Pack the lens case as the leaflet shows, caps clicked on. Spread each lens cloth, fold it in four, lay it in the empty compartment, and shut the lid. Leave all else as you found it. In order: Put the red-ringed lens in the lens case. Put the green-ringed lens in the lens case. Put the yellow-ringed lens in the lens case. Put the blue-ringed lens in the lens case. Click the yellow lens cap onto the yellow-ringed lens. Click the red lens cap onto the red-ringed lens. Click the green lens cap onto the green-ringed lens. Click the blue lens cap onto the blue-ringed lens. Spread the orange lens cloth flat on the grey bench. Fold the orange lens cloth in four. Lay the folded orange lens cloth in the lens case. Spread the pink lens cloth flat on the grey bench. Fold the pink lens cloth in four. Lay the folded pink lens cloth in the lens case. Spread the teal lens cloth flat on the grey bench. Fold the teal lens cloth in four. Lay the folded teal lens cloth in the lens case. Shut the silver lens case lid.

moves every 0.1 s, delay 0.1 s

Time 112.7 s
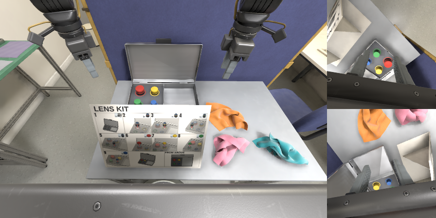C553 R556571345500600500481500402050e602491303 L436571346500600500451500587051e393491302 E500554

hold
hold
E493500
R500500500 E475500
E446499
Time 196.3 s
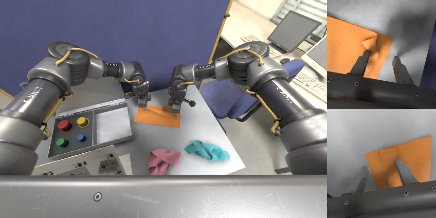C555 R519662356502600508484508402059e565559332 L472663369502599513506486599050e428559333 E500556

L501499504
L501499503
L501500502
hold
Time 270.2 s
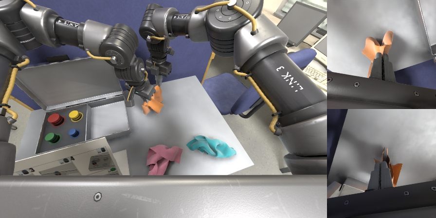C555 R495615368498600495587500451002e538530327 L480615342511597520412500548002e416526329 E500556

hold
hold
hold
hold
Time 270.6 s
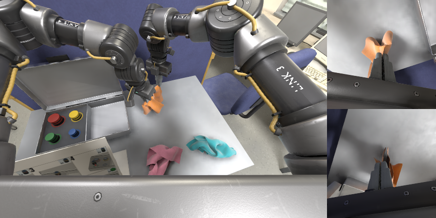C555 R495615368498600495587500451002e538530327 L480615342511597520412500548002e416526329 E500556

hold
hold
R502499500500504500500 L499500503500504500500
R504499500500508501500 L498500506500508501500
R506499501499512501500 L498499510499513501500e494498498
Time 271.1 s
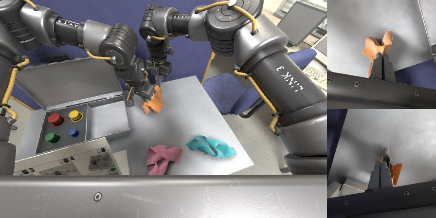C555 R495615368498600495586500450002e538530328 L480615342511597520413500550002e416527329 E500556

R508500501498516502500 L498499514499516501500e493498498
R509499501498518502500 L497498516499518501500e493499498
R509499500499519502500 L496499516499519501500e492499498
R508499500499518502500e517497503 L497499515499519501500e496500499
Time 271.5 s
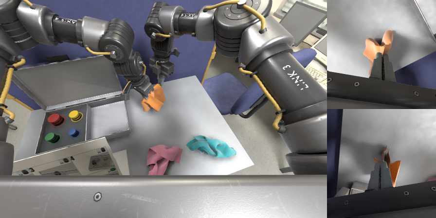C555 R498615368494600495573501432002e546531330 L479615348513598515427499568002e413526329 E500556

R508499500498519502500e517495502 L496499516500519501500
R509498501498518502500e516496502 L497499516500518501500
R509499501498518502500 L496499516499518501500
R509499501499518502500 L497498516499518502500
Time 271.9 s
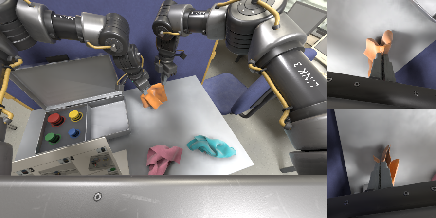C555 R501614369490599495554501416002e552530331 L478614354515598511446499584002e412526328 E500556

R509499501499519502500 L497498516499519502500
R509499501499519502500 L496499515500519501500
R509499501498518502500 L496499514500518501500
R507499500499514501500 L496499512500514501500
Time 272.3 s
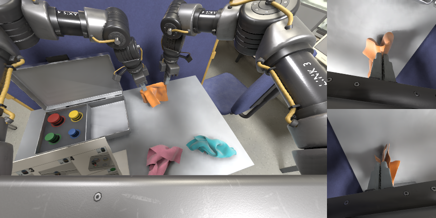C555 R504614369487599496534501406002e558531331 L476614359515599506466499594002e414525329 E500556

R505499500499509501500 L497499508499509501500
hold
R501500500500502500500
hold
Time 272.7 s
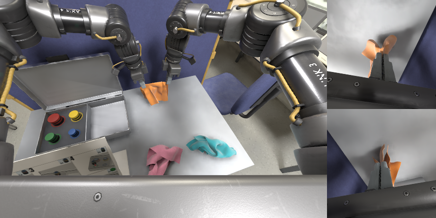C555 R506614369484599496520500402002e562533332 L475614363515599503480500598002e415525329 E500556

hold
hold
hold
hold
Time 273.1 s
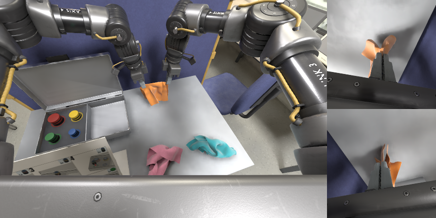C555 R506614369485599497520500402002e562533332 L475614363515599503479500598002e416525329 E500556

hold
hold
hold
hold
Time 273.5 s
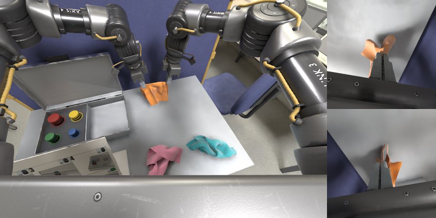C555 R506614369485599497520500402002e562533332 L475614363515599503479500598002e416525329 E500556

hold
hold
hold
hold
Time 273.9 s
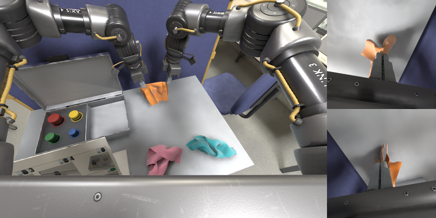C555 R506614369485599497520500402002e562533332 L475614363515599503479500598002e415525329 E500556

hold
hold
hold
hold
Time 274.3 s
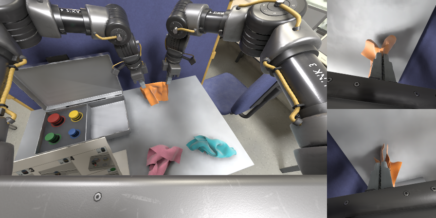C555 R506614369485599497520500402002e562533332 L475614363515599503479500598002e415525329 E500556

hold
hold
R501499496 L501500496500501500500
R503499491e509494499 L503500491
R505500484e516489498 L505500485
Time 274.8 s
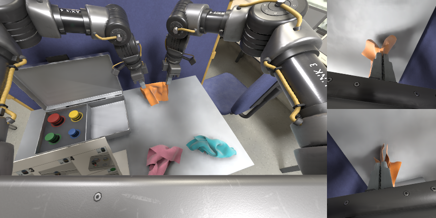C555 R506613368485599497520500402002e564532331 L476614361515599503480500598002e415525329 E500556

R507500478 L506500480
R507500476499501500500 L507500477500501500500
R507500476 L507501477e500496499
R507501477 L507501477
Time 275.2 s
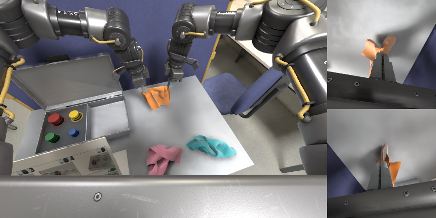C555 R508614361485599497519500402002e569530331 L478614354515599503481500598002e414525329 E500556

R507501477500501500500 L507500478500501500500
R508501477 L507500477
R508500477 L507500477
R507500476 L507501477
